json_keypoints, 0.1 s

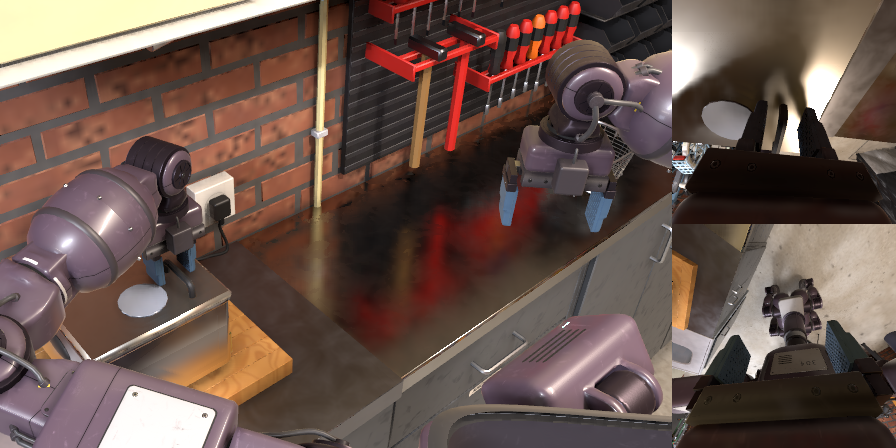R 459 1 1316, 0 0 -100, 0 -100 0, 94. L 546 500 1110, 0 0 -100, 70 -71 0, 40. Camera -295 233 1848, 80 3 -60, 6 -100 4
{"right": {"points": [459.3, 0.6, 1435.9, 459.3, 57.7, 1315.9, 459.3, -56.3, 1315.8]}, "left": {"points": [545.6, 500.7, 1229.8, 566.5, 479.0, 1109.8, 524.8, 521.7, 1109.7]}}

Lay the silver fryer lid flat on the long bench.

{"right": {"points": [459.2, 0.6, 1435.8, 459.3, 57.6, 1315.8, 459.2, -56.4, 1315.8]}, "left": {"points": [545.6, 500.8, 1229.5, 552.7, 493.2, 1109.6, 538.7, 507.5, 1109.5]}}
